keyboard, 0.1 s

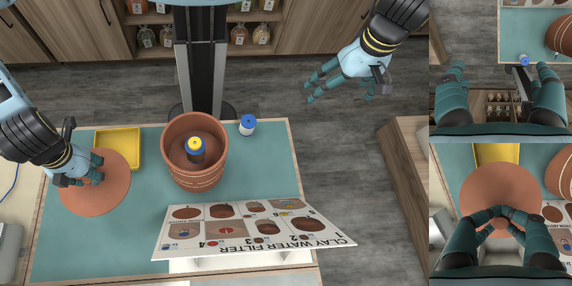R -280 584 169, 0 100 1, 100 0 7, 0, tips 19 -4 128, 19 6 129, -19 17 130, -19 -17 130. L 289 460 331, 0 100 0, -100 0 -7, 112, tips 19 66 131, 19 -66 131, -19 -66 131, -19 66 131. Base. Camera 818, 3 92 40, 100 -3 0

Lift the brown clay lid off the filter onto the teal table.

R> f11 s5
